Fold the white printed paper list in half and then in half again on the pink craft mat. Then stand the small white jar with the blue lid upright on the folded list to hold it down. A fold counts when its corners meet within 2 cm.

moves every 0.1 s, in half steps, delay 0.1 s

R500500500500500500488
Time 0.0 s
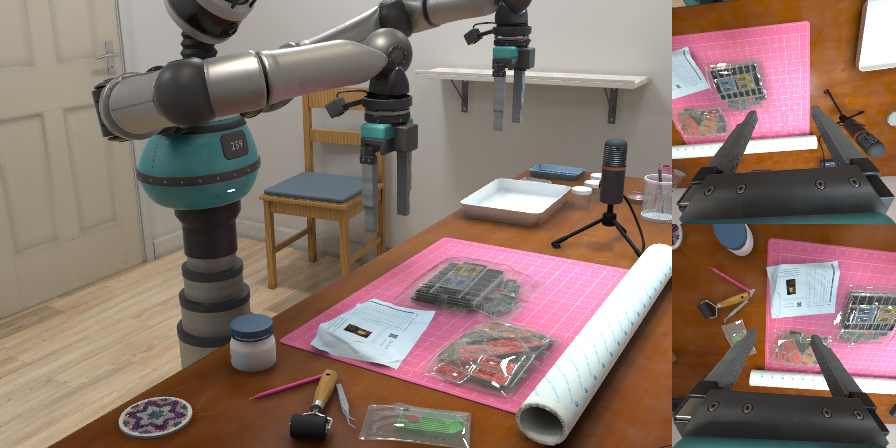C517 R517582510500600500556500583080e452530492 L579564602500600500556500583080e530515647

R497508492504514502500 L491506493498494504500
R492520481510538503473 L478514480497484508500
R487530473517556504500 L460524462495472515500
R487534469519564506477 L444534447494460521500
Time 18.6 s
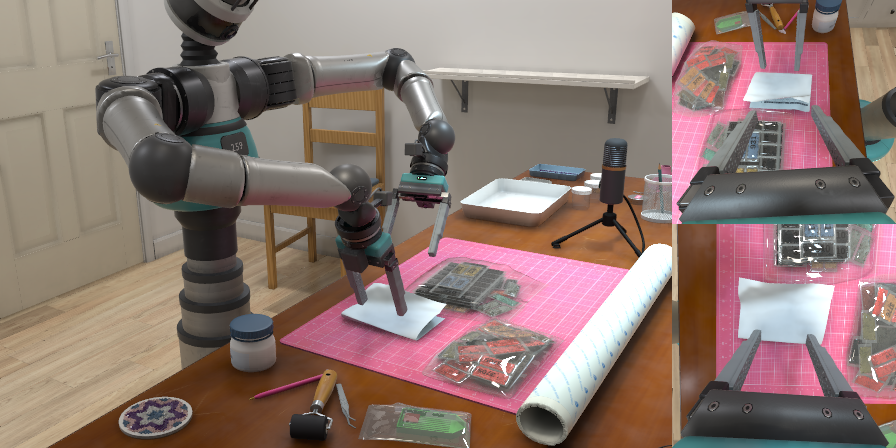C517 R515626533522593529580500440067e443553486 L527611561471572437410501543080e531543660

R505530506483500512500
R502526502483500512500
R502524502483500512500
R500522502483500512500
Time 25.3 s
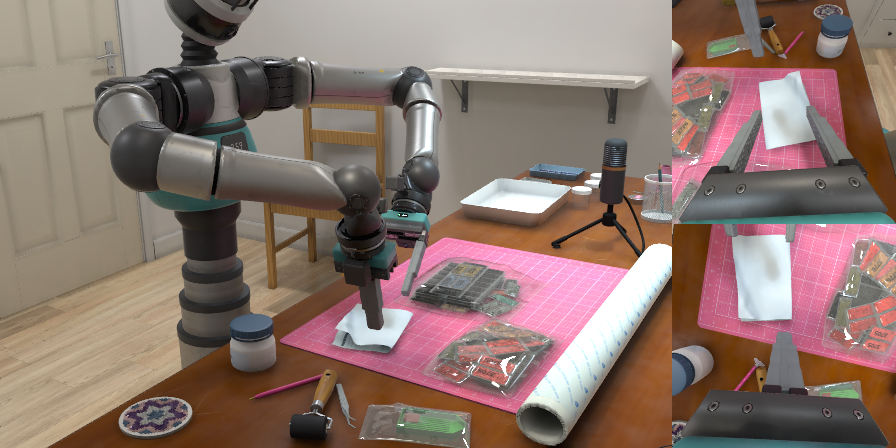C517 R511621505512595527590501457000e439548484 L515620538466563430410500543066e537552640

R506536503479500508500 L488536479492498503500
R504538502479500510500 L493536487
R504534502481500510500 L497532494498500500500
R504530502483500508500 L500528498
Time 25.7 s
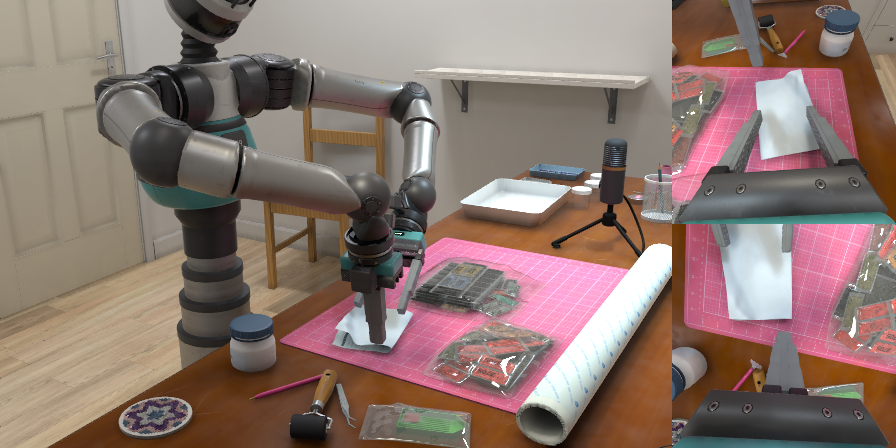C517 R512628505506599514590501457000e445548487 L513627534466559427409500542066e536558638

R500518502 L500524502
R500506502496500502500 L500520502
L500510500
R500500500
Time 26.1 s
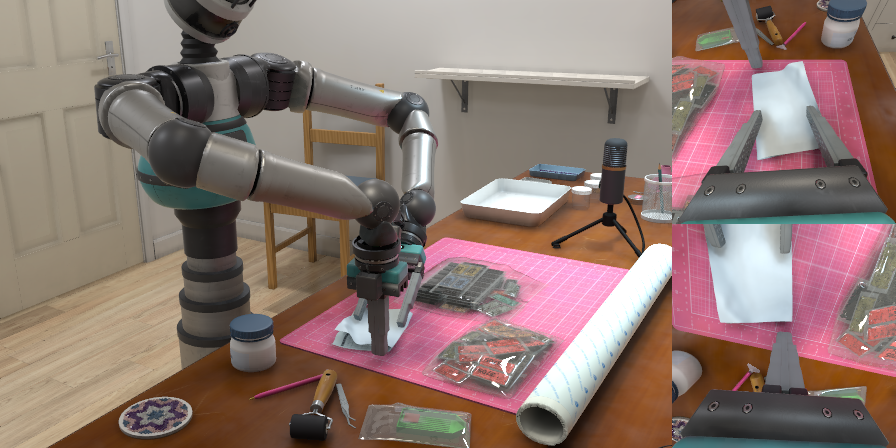C517 R512632506502600506590501457000e449549489 L513632534466558426409500542066e535563637

hold
hold
hold
R502504500
R502508500
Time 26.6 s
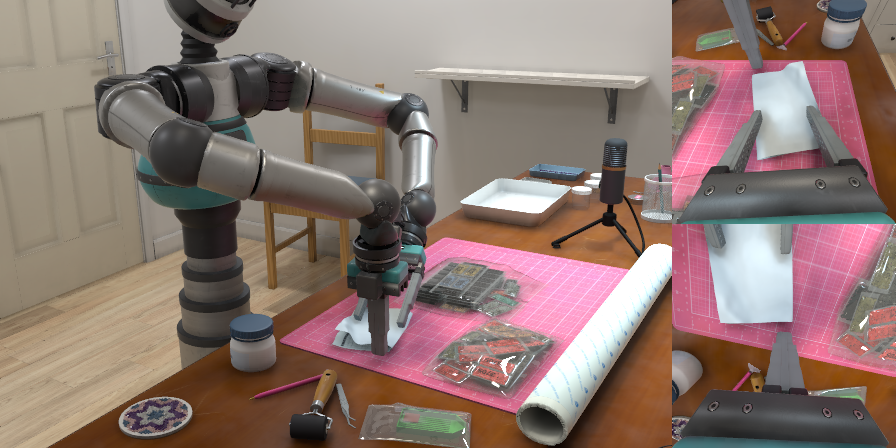C517 R512632506502600506590501457000e449549489 L513632534466558426409500542066e535563637

R502510500
R502510500
R502510500
R502510500
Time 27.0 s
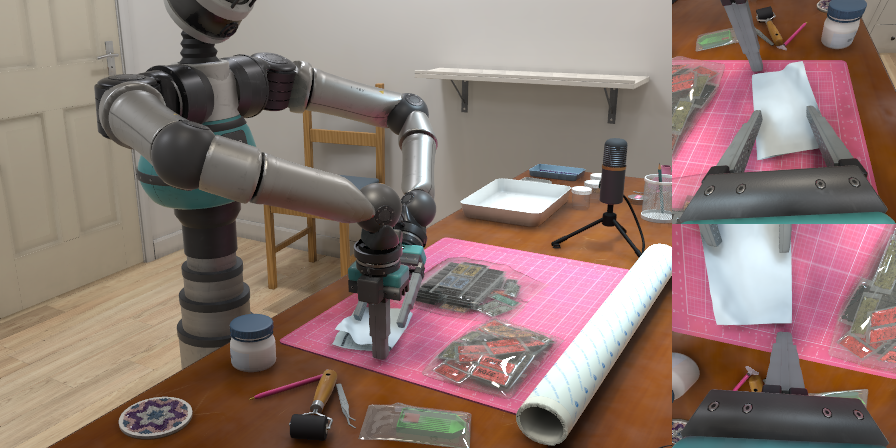C517 R513634506502600506590501457000e450550489 L513632534466558426409500542066e535563637

R502510500
R500500500 L500500500500500500500
hold
hold
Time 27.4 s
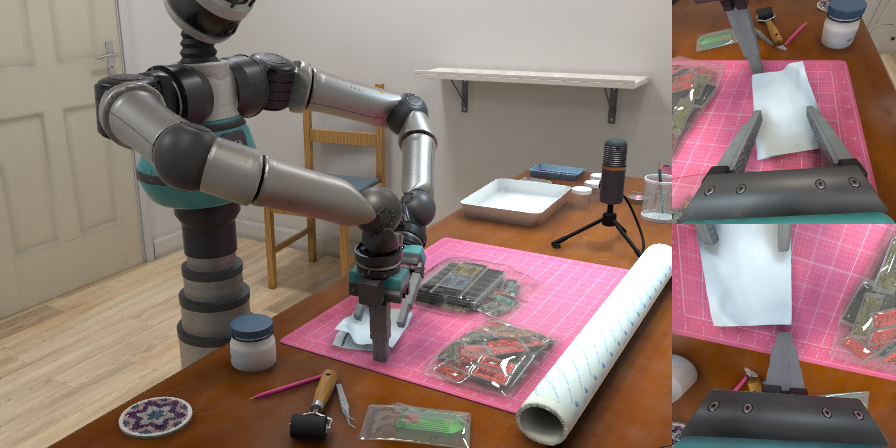C517 R513635506502600506590501457000e450550490 L513632534465558426409500542066e535563638

hold
hold
hold
R508500503500486498500 L500504500
R515500509498474498500 L500508502502500502500
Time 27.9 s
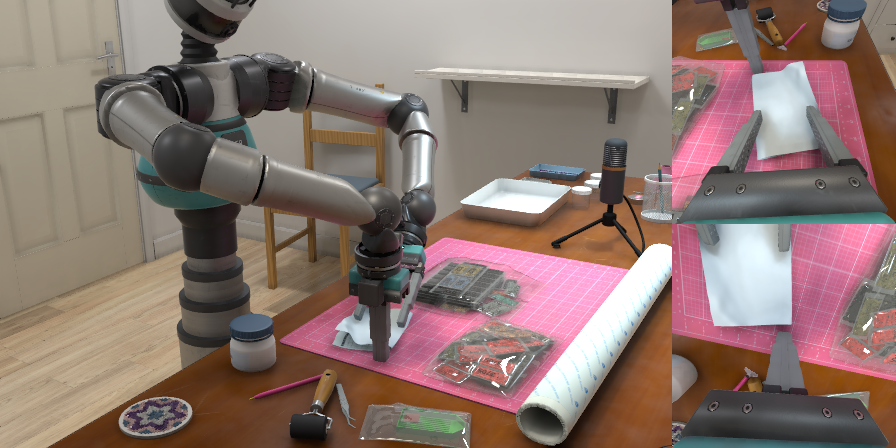C517 R513635506502600506591501458000e450550490 L513632534466558426409500542066e535563637

R515500511498478500500 L500508502
R511500507500486500500
R505500508
R503500508
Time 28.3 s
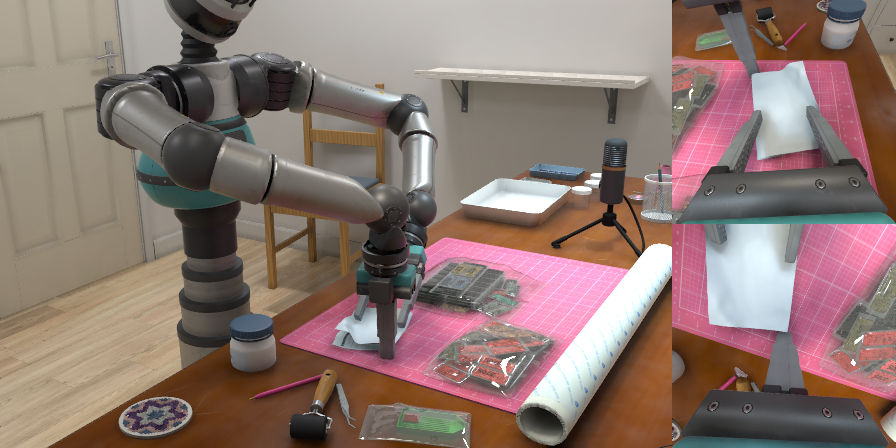C517 R516635507502600505596500472000e453551491 L513632534465558427409499543066e535564637

hold
R502500502
hold
hold
hold
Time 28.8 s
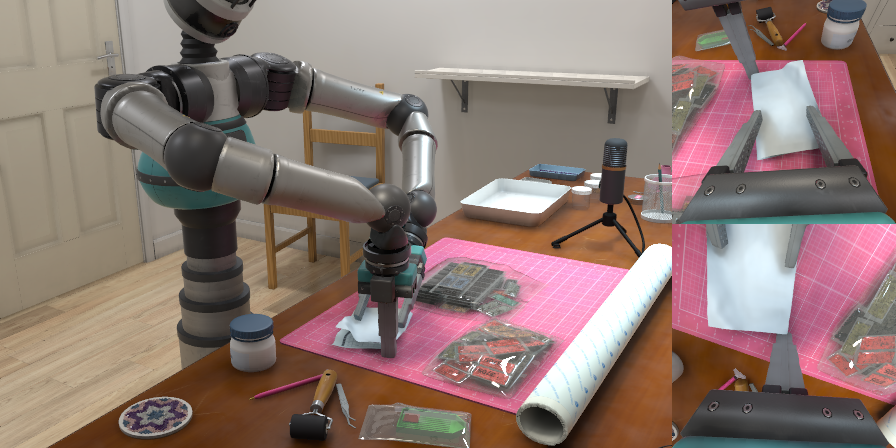C517 R516635508502600505596500472000e453551492 L513632534465558426409499542066e535564637

R500500502514500497500
R500500504525502493500
R500500500531504491500
R500498502531502489500
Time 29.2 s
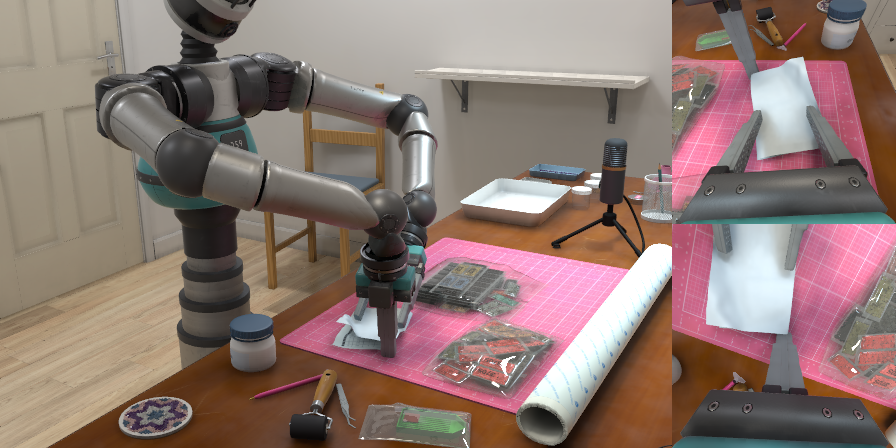C517 R516634509506598521596500471000e449554490 L513632534465558426409499542066e535564638

R500498502531502489500
R502498502531502491500
R502496504531502491500
R500496504531504489500
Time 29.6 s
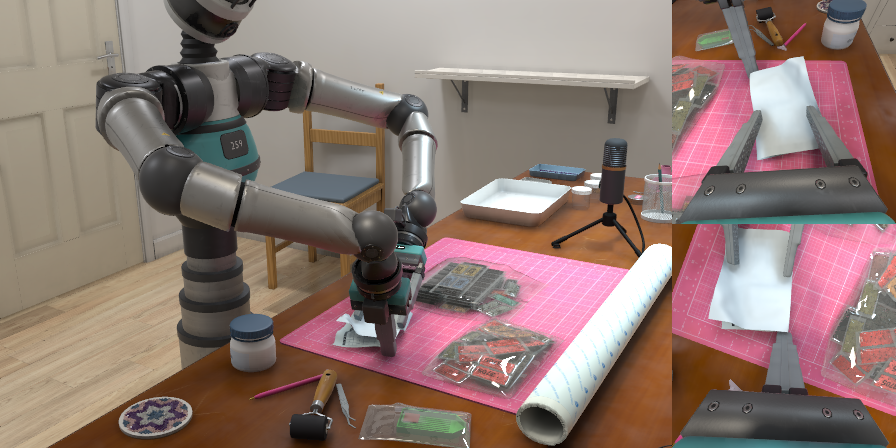C517 R516634509513591540595500469000e445558488 L513632534465558426409499542066e535564638

R500496502531506489500
R500498502531506489500
R500498504529504489500
R501496506529504489500
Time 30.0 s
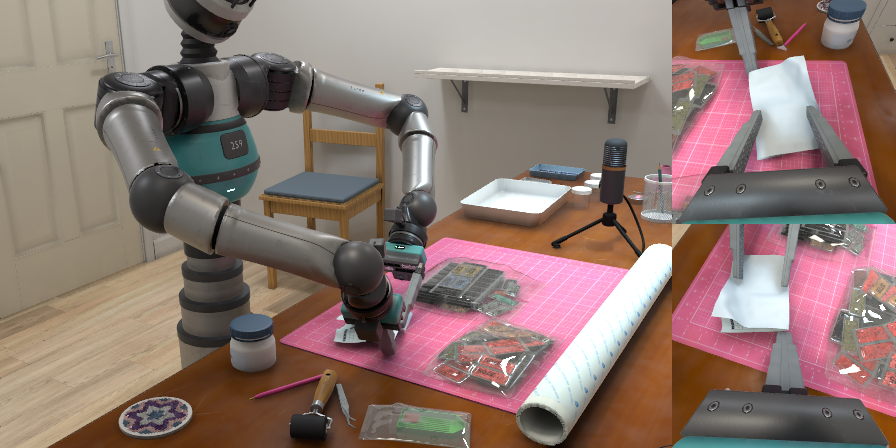C517 R516633510523576561594500465000e441565489 L513632534465558426409499542066e535564638

R503492510529506489500
R501492510527508489500
R501494506517506492500
hold
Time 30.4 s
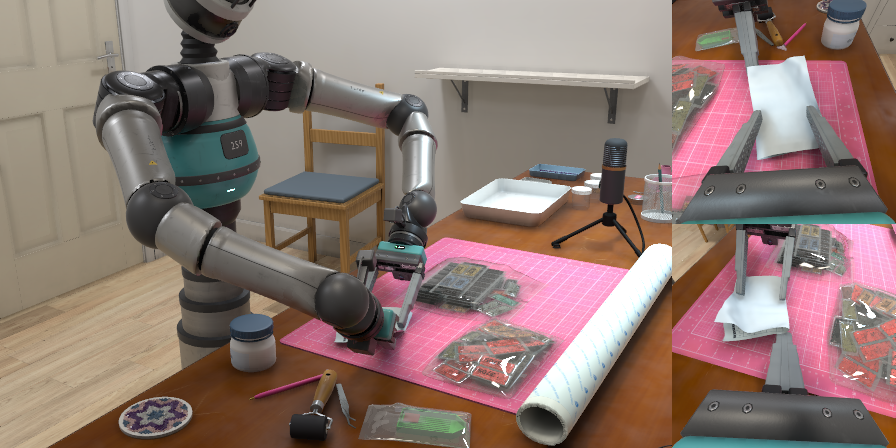C517 R516632512531561573592500461000e439571490 L513632534465558426409499542066e535564638

hold
hold
R501500508502504500500
R502502516504508500510 L500508502502500498500
R498502518500506500507
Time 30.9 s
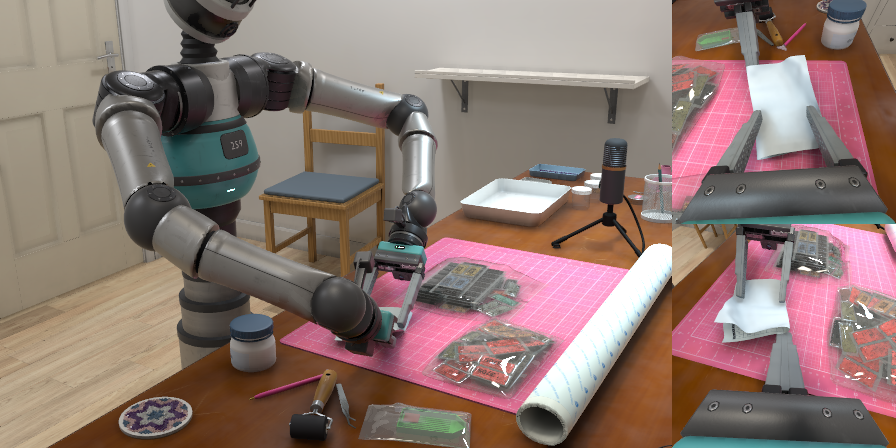C517 R517632513533560573591500459000e437571489 L513632534465558426409500542066e535564637

R494500517494502503514
R490500517492500503500
R487500513494500503526
R485500514494500503500
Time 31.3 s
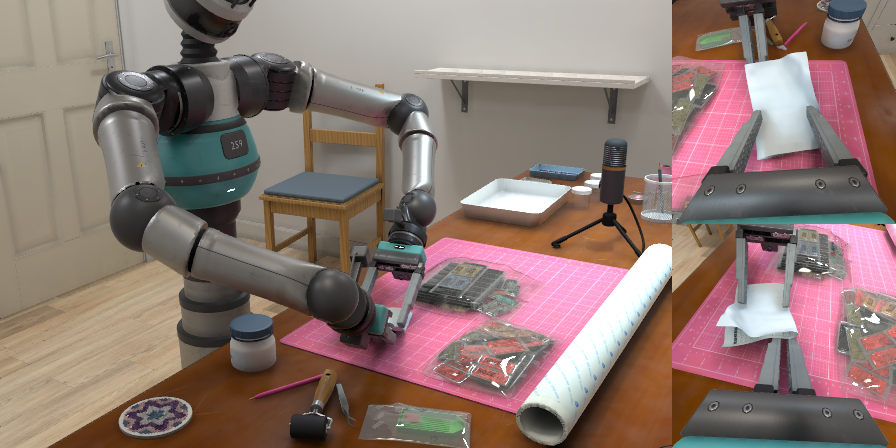C517 R515632517533563570590500457017e433570487 L513632534465558427409500542066e535564637

R485500514494500503521
R484500516496500502500
R484500516496500502519
R485500514494500503500
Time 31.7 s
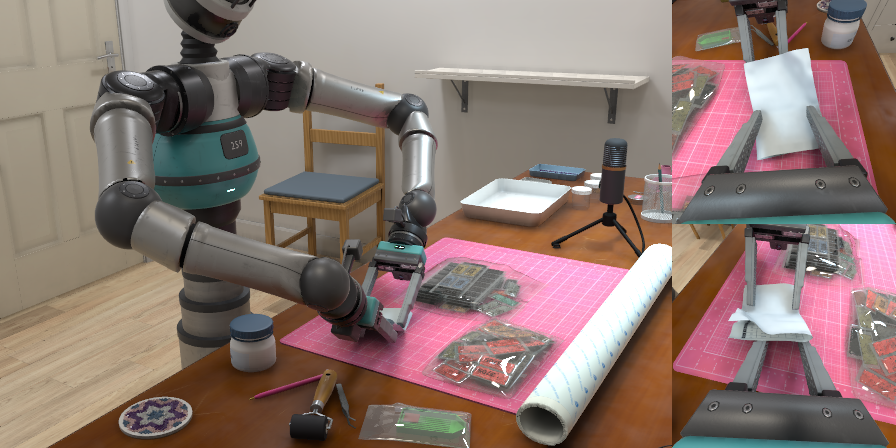C517 R512631520532566568590500457043e429568486 L513632534465558427409500542066e535564637

R487498513494500503508e491484493
R492494521494498503500
R500490524494500505500
R509490525492500505500
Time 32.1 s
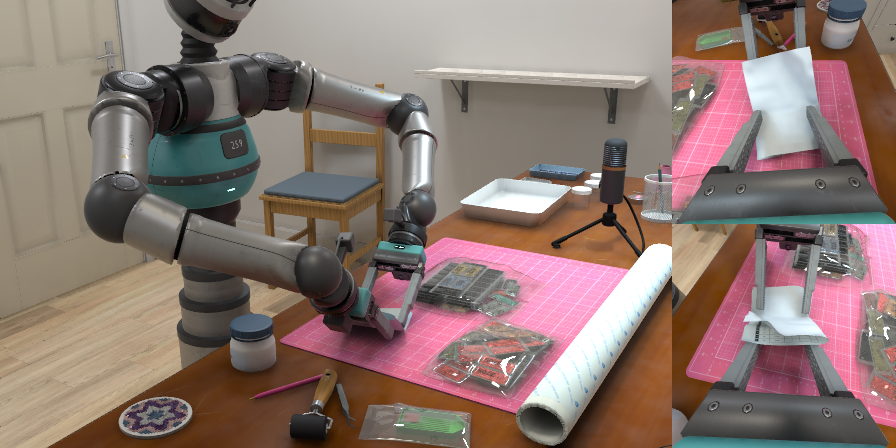C517 R509630525531570565591500457060e428565485 L513632534465558427409500542066e535563637

R513488527488500505500
R513490527485500508500
R515492527481500510500
R513498529479500510500
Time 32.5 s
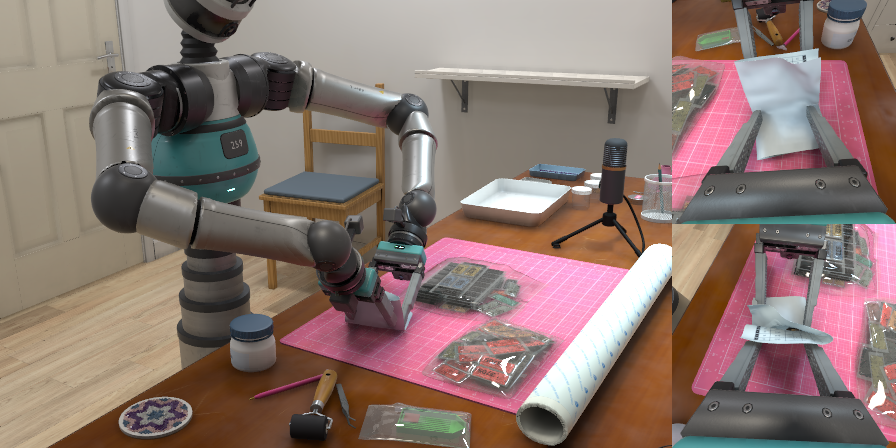C517 R512628530527577558590500457060e433560485 L513632534465558427409500542066e535563637

R513502525479500510500
R507502513
R502500504496500502500
hold
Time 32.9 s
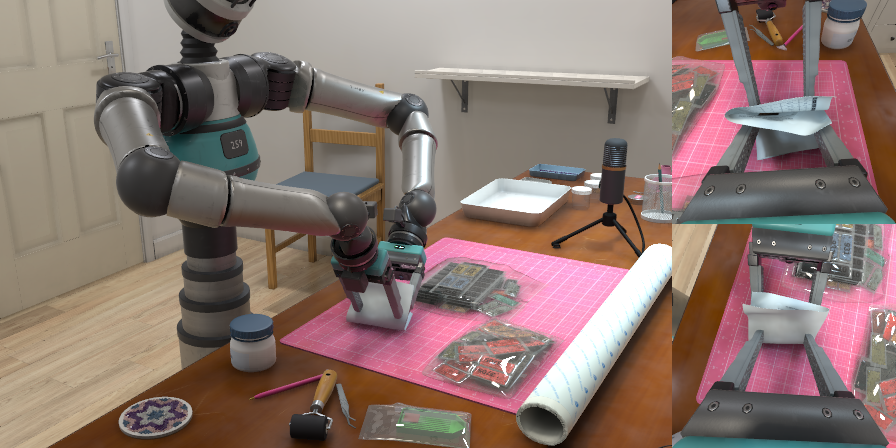C517 R513628535523585548590500457060e439557486 L513632534465558426409500542066e535563637

hold
R500502498500496498500
R498504498497492494500
R498504496497490494500
